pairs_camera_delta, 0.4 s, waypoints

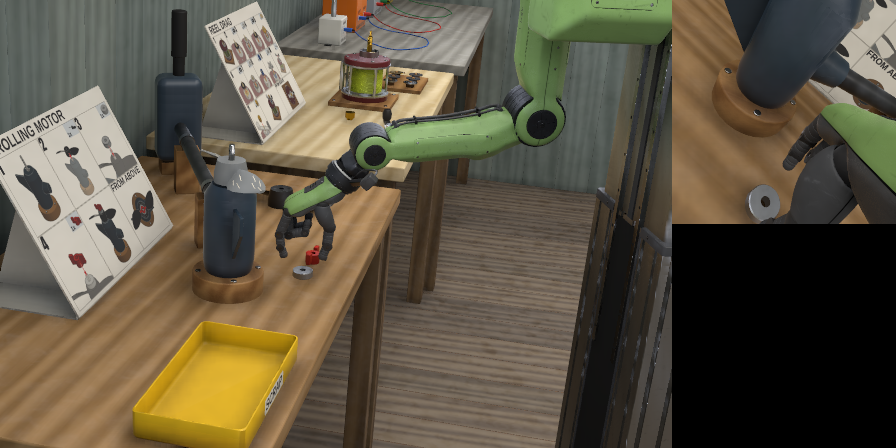R -57 49 1772, -6 93 35, -100 -6 -2, 34, tips 15 13 124, 14 81 125, 7 43 67, -10 41 60. Base. Camera 726, 7 -93 -36

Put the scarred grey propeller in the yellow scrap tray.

position x=-1 y=-139 z=-61 rotation rx=+2.7 ry=-1.6 rz=-0.3 grip=+4 thumb thumb_x=+0 thumb_y=-3 thumb_z=+0 index index_x=+0 index_y=+3 index_z=+0 middle middle_x=+0 middle_y=+1 middle_z=+6 ring ring_x=+0 ring_y=+0 ring_z=+5 | base forward=+0 left=+0 turn_left=+0.0
